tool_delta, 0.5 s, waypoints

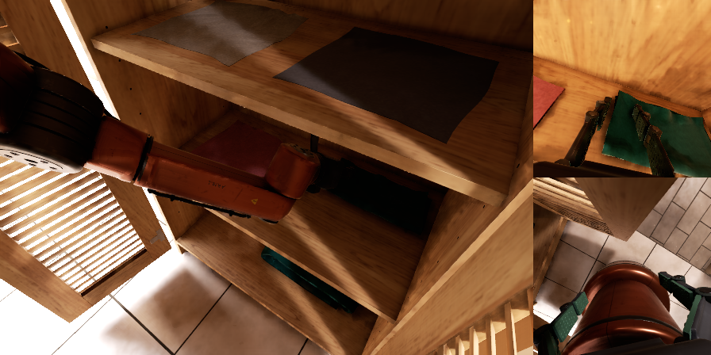R -57 530 -135, 0 100 0, 17 0 -99, 138. L 169 524 527, 49 61 62, 82 -8 -57, 50. Camera 550, -1 73 69, 100 2 0

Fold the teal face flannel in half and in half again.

R500500500 L497500502500499499480
